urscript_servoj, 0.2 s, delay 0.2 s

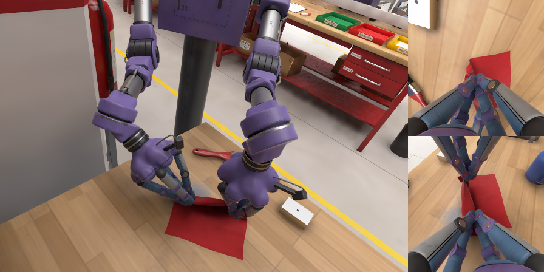R joints 45 -16 53 63 -96 95, 748 122 942, 15 74 -65, 60 -60 -53, 0, tips 0 -11 184, 10 -2 184, 1 7 182, -11 -4 183. L joints 60 -1 45 51 -138 -97, 758 252 961, -5 1 -100, 87 50 -4, 4, tips 0 13 184, 7 2 183, -3 -10 183, -6 2 182. Camera 1151 152 1506, -76 -3 -65, -18 97 16
servoj([0.7863, -0.2879, 0.9195, 1.0944, -1.6672, 1.6570]) # right
rq_move(255) # right
set_thumb([0.000, -0.011, 0.184]) # right
set_index([0.010, -0.002, 0.184]) # right
set_middle([0.001, 0.007, 0.182]) # right
set_ring([-0.011, -0.004, 0.183]) # right
servoj([1.0426, -0.0146, 0.7871, 0.8926, -2.4056, -1.6999]) # left
rq_move(250) # left
set_thumb([0.000, 0.013, 0.184]) # left
set_index([0.007, 0.002, 0.183]) # left
set_middle([-0.003, -0.010, 0.183]) # left
set_ring([-0.006, 0.002, 0.182]) # left

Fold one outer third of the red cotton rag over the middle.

servoj([0.7862, -0.2879, 0.9198, 1.0934, -1.6657, 1.6572]) # right
set_thumb([0.000, 0.027, 0.160]) # right
set_index([-0.038, 0.000, 0.148]) # right
set_middle([0.000, -0.039, 0.149]) # right
set_ring([0.034, 0.000, 0.148]) # right
servoj([1.0591, -0.0173, 0.7459, 0.8558, -2.3625, -1.8148]) # left
rq_move(255) # left
set_thumb([0.000, -0.026, 0.159]) # left
set_index([-0.039, 0.000, 0.149]) # left
set_middle([0.000, 0.036, 0.149]) # left
set_ring([0.039, 0.000, 0.148]) # left
